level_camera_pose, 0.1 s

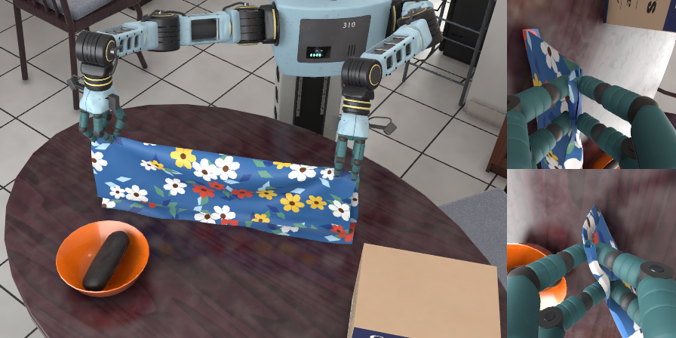R -321 1025 1156, -4 98 -17, 55 17 82, 0, tips 18 -9 130, 19 7 131, -19 22 129, -19 7 127. L 226 1028 1053, -12 81 -58, -9 -59 -80, 0, tips 18 -4 128, 19 -20 129, -19 -22 129, -19 -7 126. Camera 1981, 2 69 72, 100 -2 0
R420756539496598483555517582000t500500500i500500500m500500500r500500500 L557757513488581442491441420000t500500500i500500500m500500500r500500500

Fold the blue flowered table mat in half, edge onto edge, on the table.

R419756536495598480554519582000t500531479i500457462m500460476r500532467 L556757510488577437491436423000t500475480i500540475m500541476r500469470
